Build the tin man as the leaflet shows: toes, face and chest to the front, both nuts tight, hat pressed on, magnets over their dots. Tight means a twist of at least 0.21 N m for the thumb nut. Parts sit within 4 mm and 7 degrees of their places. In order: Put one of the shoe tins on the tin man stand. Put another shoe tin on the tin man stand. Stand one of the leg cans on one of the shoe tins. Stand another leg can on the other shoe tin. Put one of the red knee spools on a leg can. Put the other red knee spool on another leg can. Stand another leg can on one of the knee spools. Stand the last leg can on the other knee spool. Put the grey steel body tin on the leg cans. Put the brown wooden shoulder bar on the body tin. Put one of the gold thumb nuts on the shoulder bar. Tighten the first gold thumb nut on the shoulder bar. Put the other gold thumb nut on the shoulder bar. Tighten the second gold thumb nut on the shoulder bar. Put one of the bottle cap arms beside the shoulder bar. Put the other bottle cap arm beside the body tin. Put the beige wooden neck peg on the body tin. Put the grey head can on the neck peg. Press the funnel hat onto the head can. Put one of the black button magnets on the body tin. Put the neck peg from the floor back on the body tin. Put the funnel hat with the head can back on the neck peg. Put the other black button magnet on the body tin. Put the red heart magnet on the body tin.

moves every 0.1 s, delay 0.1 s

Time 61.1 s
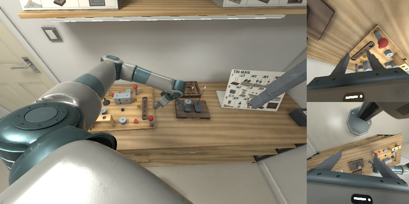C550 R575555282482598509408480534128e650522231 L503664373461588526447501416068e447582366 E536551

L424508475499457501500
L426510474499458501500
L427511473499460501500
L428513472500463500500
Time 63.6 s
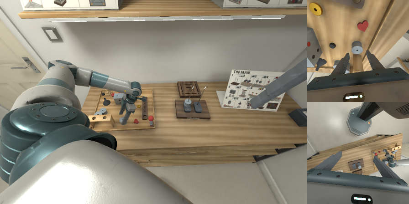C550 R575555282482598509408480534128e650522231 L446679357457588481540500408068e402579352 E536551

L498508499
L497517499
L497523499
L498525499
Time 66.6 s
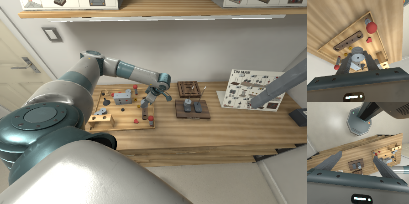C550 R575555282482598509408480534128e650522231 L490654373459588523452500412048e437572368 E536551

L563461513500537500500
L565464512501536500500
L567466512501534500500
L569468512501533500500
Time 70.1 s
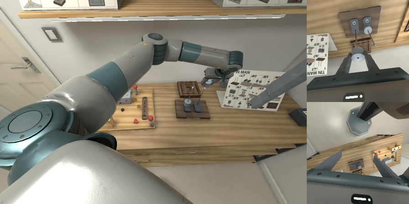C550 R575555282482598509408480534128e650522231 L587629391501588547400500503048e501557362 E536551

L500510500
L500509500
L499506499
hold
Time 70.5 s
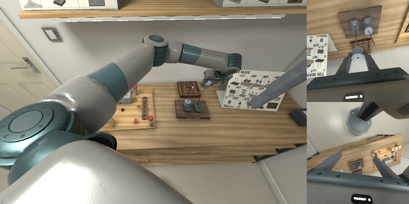C550 R575555282482598509408480534128e650522231 L587632392501588547400500503048e501558361 E536551

L499500499
hold
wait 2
L499509499
L499520499
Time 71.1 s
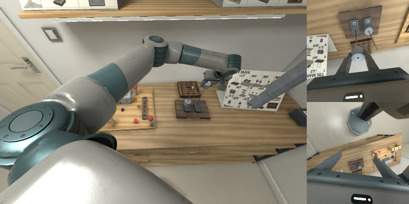C550 R575555282482598509408480534128e650522231 L587632392501588547400500503048e501559361 E536551

L499535499
L499544499
L499551499
L498553499
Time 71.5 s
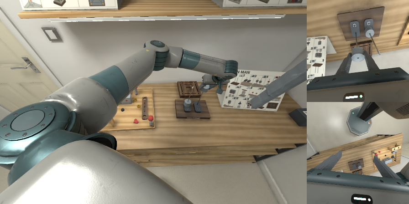C550 R575555282482598509408480534128e650522231 L587643392501588547400500503048e503566359 E536551

L498555499
L498555499
L498555499
L498552500
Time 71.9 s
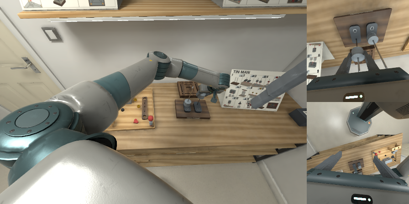C550 R575555282482598509408480534128e650522231 L587661392501588547400500502048e505576356 E536551

L498544500
L499535499
L499524499
L499517499
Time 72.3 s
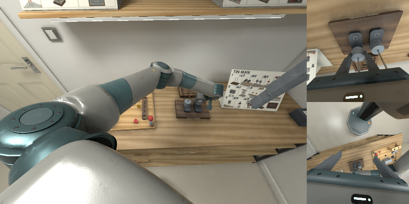C550 R575555282482598509408480534128e649522231 L587676392501588547400500502048e507584352 E536551

hold
L499504499
hold
hold
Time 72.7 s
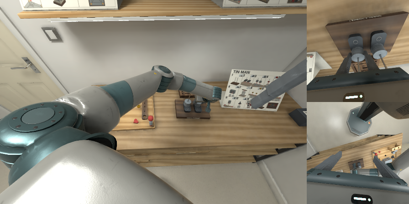C550 R575555282482598509408480534128e650522231 L587679392501588548400500503048e508585351 E536551

hold
L499499499500501500515
L499499499500501500512
hold
hold
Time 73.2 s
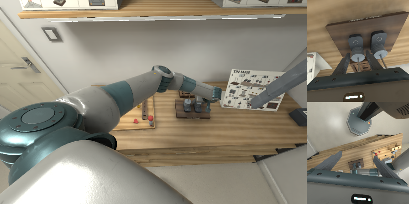C550 R575555282482598509408480534128e650522231 L587679392502588547400500503060e508585351 E536551

L498498500
hold
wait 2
L498497489
L497495477
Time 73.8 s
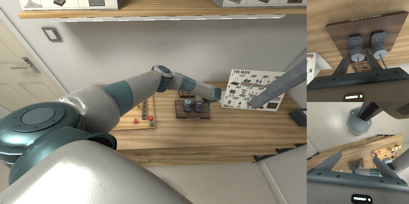C550 R575555282482598509408480534128e650522231 L587679391502588547400500503060e507585351 E536551

L496492463
L494491455
L489490454500499500500
L481490460500498500492
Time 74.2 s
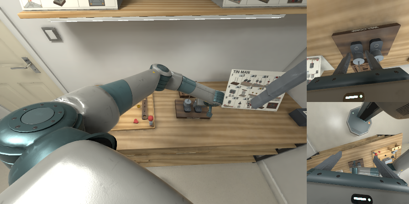C550 R575555282482598509408480534128e650522231 L586677379502588548400500504060e505584353 E536551

L468491476500496500500
L455491491499493500500
L442492506499491500500e457499520
L434492514499489500500
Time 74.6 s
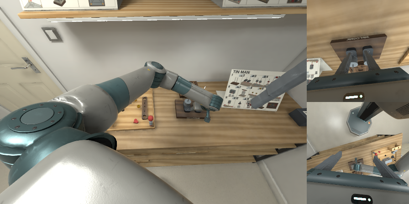C550 R575555282482598509408480534128e649522232 L574674373500588548400501498052e496583358 E536551

L428492519500487501500
L426492520500486501500
L425492520500486501500
L425492520500485500500
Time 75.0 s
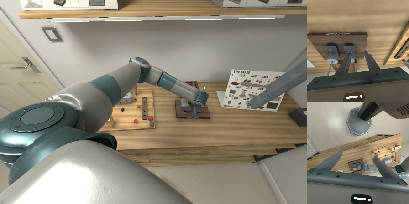C550 R575555282482598509408480534128e650522231 L551672379493588547401501483052e478582364 E536551

L425492520500484500500
L425492520499483500500
L426492520499483501500
L427492519500483501500
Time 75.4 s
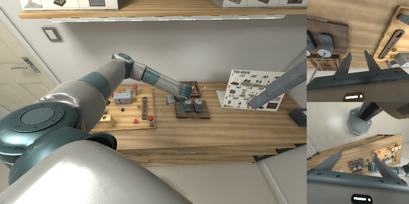C550 R575555282482598509408480534128e650522231 L527670386485588545406501466052e459579368 E536551

L428492518500483501500
L427493518500483501500
L427492519500483500500
L427492519500484500500
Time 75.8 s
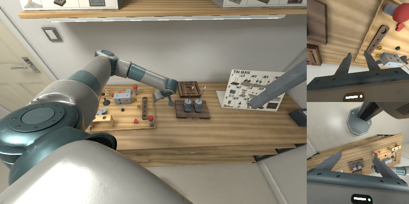C550 R575555282482598509408480534128e650522231 L504668392476588541414500449052e441576367 E536551

L427492519500483500500
L427493519500483501500
L427493519500483501500
L428492520500483501500
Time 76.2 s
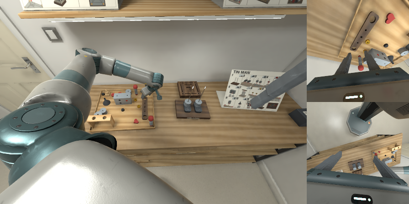C550 R575555282482598509408480534128e650522231 L481666399469588535425500434052e424572364 E536551

L428492520500483500500
L428492519500483500500
L428493519500484500500
L428493519500484500500
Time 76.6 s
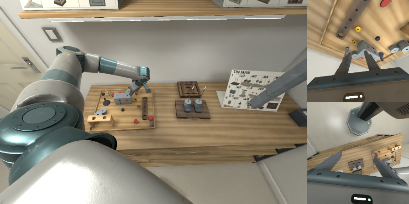C550 R575555282482598509408480534128e650522231 L458664406463588529438500421052e410568360 E536551

L429493520501484500500e470486487
L429493521501485500500
L431494521501486501500
L432498521500487501500
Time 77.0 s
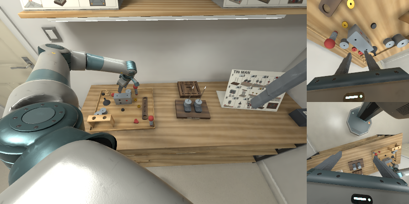C550 R575555282482598509408480534128e650522231 L435662413459588522453500412052e399563355 E536551

L439509521500489500500
L448522521500491500500
L460538519
L472548517
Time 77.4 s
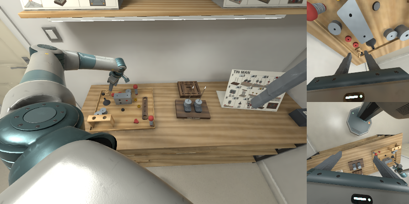C550 R576555282482598509408480534128e651522231 L417667420457588517463499407052e397564353 E536551

L483548513
L491540509
L496528505
R500499497 L499518502
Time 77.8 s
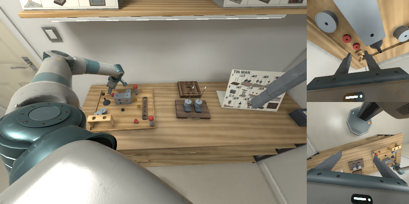C551 R576555282482598509408480534128e651522231 L412682424456588517463499407052e403571355 E536551

L500510500
hold
hold
hold
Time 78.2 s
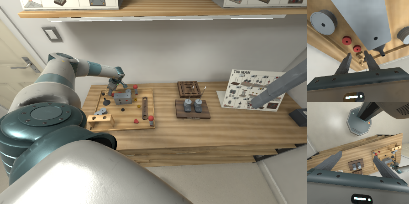C550 R576555282482598509408480534128e651522231 L412685424456588517463500407052e404573355 E536551

hold
hold
hold
L501498498
L502498498
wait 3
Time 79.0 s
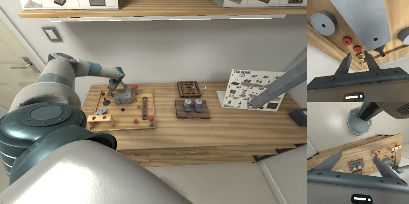C551 R576555282482598509408480534128e651522231 L413684424456588517463500407052e404573355 E536551

hold
L500506499
L500514499
L500517498
L499515498
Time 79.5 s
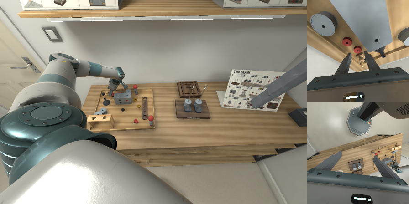C550 R576555282482598509408480534128e651522231 L413687424456588517463500407052e406575356 E536551

L499509499
hold
hold
hold
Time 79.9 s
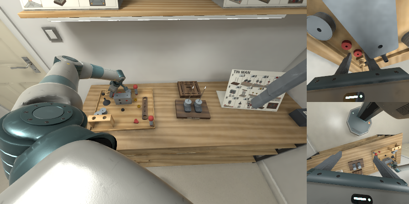C551 R575555282482598509408480534128e651522231 L412691424456588517463500407052e407577356 E536551

L501498498501500500472
hold
hold
hold
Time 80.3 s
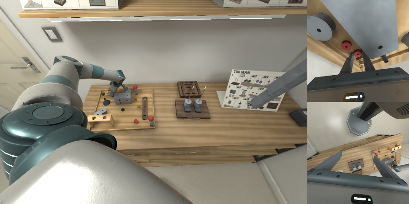C551 R575555282482598509408480534128e651522231 L413691424456588518463500407033e407577356 E536551

hold
hold
L502488500
L504475501
L509457502
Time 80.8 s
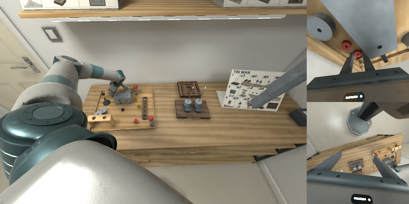C551 R576555282482598509408480534128e651522231 L413688424456588518463500407033e406575355 E536551

L516446501e491474502
L528443499499502500500
L541448495499505500500
L553458490499508500500
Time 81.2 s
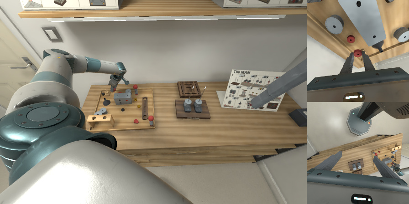C550 R576555282482598509408480534128e651522231 L421672424457588519461500408033e403567356 E536551

L562468487500511501500
L567475484500512501500
L570478484500514500500
L570479483500514500500
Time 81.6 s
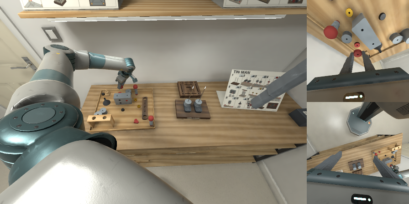C551 R576555282482598509408480534128e651522231 L441663420459588524449500414033e406565358 E536551

L570479483500515500500
L569479483500516500500e532498515
L570478483500517500500
L570478484500517500500
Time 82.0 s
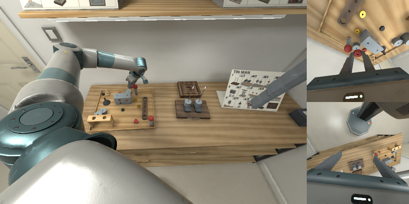C550 R575555282482598509408480534128e650522231 L463656416464588531435500424033e415565362 E536551

L571479483500518500500
L571479483500518500500
L571479483500518500500
L571479484500518500500
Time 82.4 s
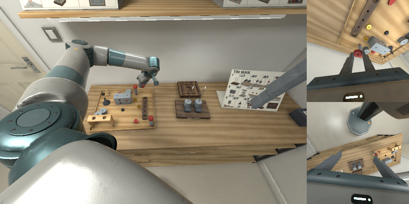C551 R575555282482598509408480534128e650522231 L486650411471588537421500438033e426564367 E536551

L571479484500518500500
L572479484500518500500
L572480483500518500500e551492509
L572480483500518499500e552493507
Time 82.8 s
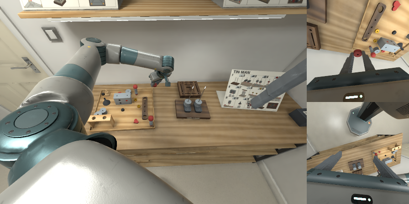C551 R575555282482598509408480534128e650522231 L509644406478588542411500455033e441563370 E536551

L572480483500517499500
L571480482500517499500
L571480481500516499500
L571480481500515500500
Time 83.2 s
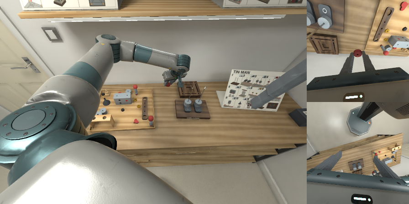C550 R575555282482598509408480534128e650522231 L532638401487588545404500473033e457561371 E536551

L571480481500514500500
L569479483500513500500
L565480484501512499500
L554484486501510499500
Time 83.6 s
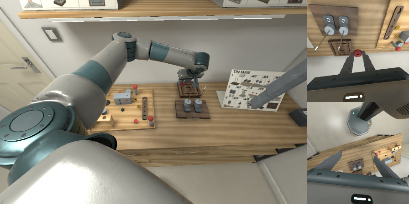C550 R575555282482598509408480534128e650522231 L554632395494588547401500487033e474558370 E536551

L542488488500507499500
L528493491500505500500
L518498494
L509501496
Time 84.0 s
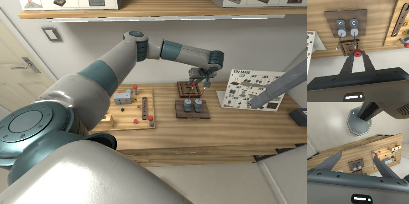C550 R575555282482598509408480534128e650522231 L566629392497588547400500494033e483557368 E536551

hold
L500500499
hold
hold
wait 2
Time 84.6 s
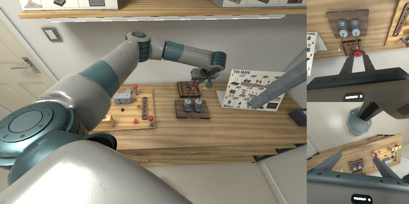C550 R575555282482598509408480534128e650522231 L567629392497588547400500494033e485557368 E536551

L498499500
L497499500
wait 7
L500504499
L500508498
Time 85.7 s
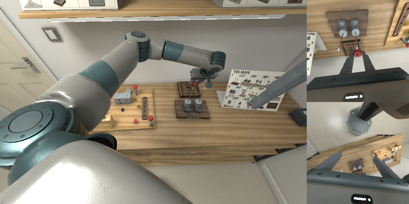C550 R575555282482598509408480534128e650522231 L567629392497588547400500494033e484557368 E536551

L500510498
L500509498
hold
hold
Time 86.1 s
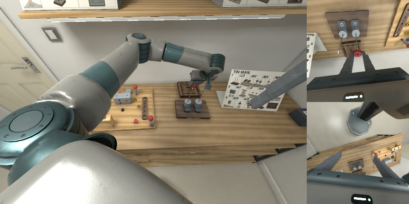C550 R575555282482598509408480534128e650522231 L567633392497588547400500494033e485559368 E536551

L499500499
hold
hold
L499509499
L499520499
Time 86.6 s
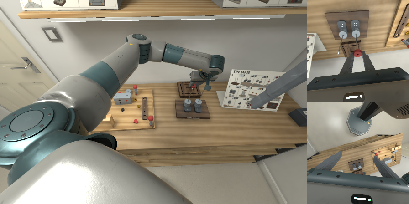C550 R575555282482598509408480534128e650522231 L567634392497588547400500494033e485560368 E536551

L499535499
L499545500
L500552500
L500555499
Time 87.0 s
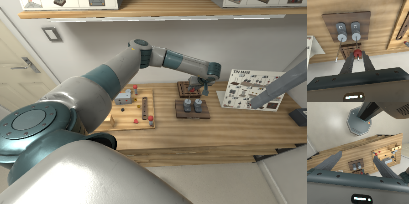C550 R575555282482598509408480534128e650522231 L567647392497588547400500494033e486567366 E536551

L500555498
L500552499
L499545499
L499536499
